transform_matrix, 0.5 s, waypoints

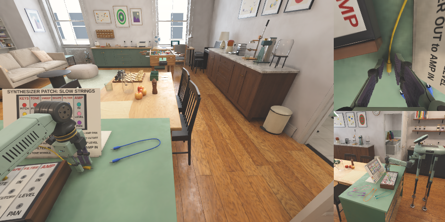R 611 327 25, -1 -4 -100, 99 -12 0, 24. Base. Head -1 31. Camera 246 -2 489, 86 -2 -52, -2 -100 0
matrix: 0.118 0.993 -0.007 0.611 0.992 -0.118 -0.037 0.327 -0.038 -0.002 -0.999 0.025; gripper: 0.024
base: 0.000 0.000 0.000
head: -0.023 0.541

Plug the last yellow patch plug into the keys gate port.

matrix: 0.117 0.993 -0.005 0.611 0.993 -0.117 -0.035 0.326 -0.036 -0.001 -0.999 0.021; gripper: 0.000
